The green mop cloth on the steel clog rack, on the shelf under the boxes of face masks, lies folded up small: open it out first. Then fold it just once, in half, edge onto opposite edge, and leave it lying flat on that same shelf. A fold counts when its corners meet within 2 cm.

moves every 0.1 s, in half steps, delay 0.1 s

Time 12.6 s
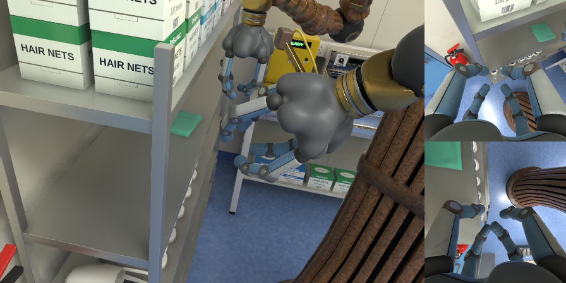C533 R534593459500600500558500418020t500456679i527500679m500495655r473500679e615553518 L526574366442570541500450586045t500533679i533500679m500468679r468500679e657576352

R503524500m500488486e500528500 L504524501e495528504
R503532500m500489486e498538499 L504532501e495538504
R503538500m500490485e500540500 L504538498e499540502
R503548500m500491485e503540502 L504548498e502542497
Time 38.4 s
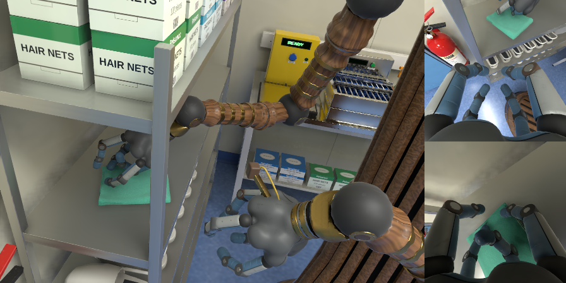C533 R452652433430571489570571510000t500455679i531498677m500474613r469498678e586621498 L526630366442570541500450586045t500532679i533500679m500468679r467500679e657631353

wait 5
R503494500
R503488500500502500500
R503486500500510500500e502514470
R504486498502518501500
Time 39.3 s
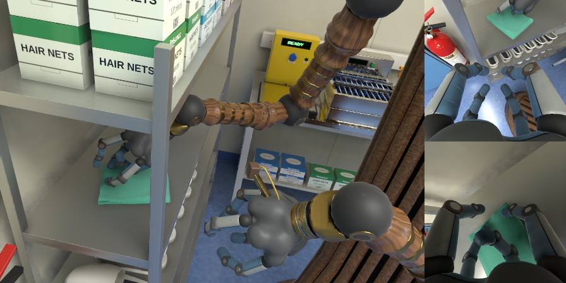C533 R452651433430571491570571508000t500455679i534499678m500474613r466499678e587622496 L526630366442570541500450586045t500532679i533500679m500468679r467500679e657631353

R506486499502526501500
R507488500500530500500
R509492501500532500500
R509494501502532501500
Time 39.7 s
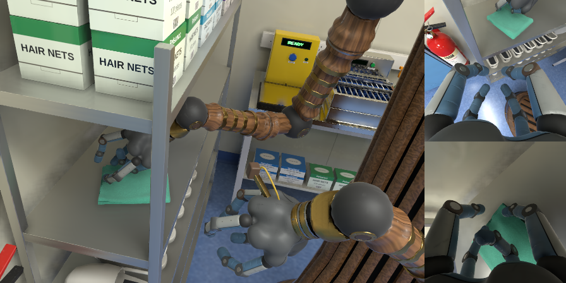C533 R453649433429571504571571495000t500455679i535500678m500474613r466500678e587626487 L526630366442570541500450586045t500532679i533500679m500468679r468500679e657631353

R508494503503532500500
R508494503501532498500
R509496501500532500500
R509498501502532501500
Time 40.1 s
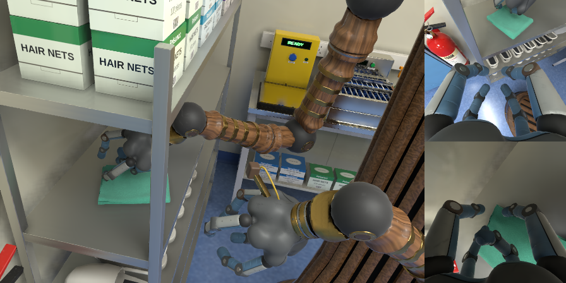C533 R454648435433571522567570476000t500455679i535500678m500474613r466500678e588630468 L526630366442570541500450586045t500532679i533500679m500468679r468500679e657631353

R507498500503532500500
R507498500503532500500
R509500501502532501500
R508500503502534501500
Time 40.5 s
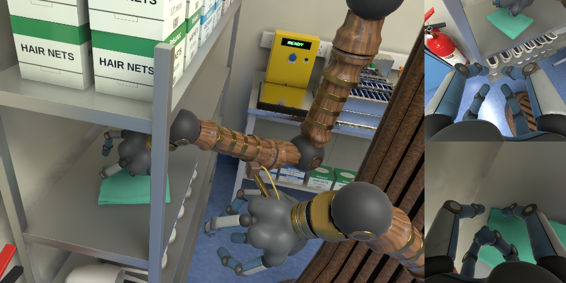C533 R456648436440571538560570461000t500455679i535500678m500474613r466500678e589631446 L526630366442570541500450586045t500532679i533500679m500468679r468500679e657631353

R508500503502534501500
R507500500502532501500
R507502500503532500500
R506502502503532500500e484472404
